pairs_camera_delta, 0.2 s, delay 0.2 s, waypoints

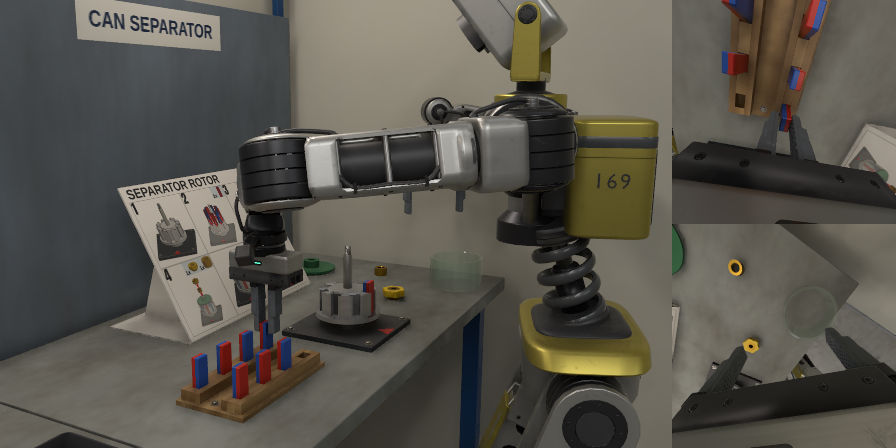R 216 -37 1505, 0 98 19, 97 -5 24, 110. L -111 161 1099, 0 98 18, -88 -9 47, 16. Base. Camera 1248, 0 -98 -19

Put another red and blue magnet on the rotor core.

R: position x=+0 y=+0 z=+0 | L: position x=+0 y=-6 z=-1 rotation rx=+0.3 ry=-0.9 rz=-0.1 grip=-16 | base forward=-1 left=+0 turn_left=+0.0
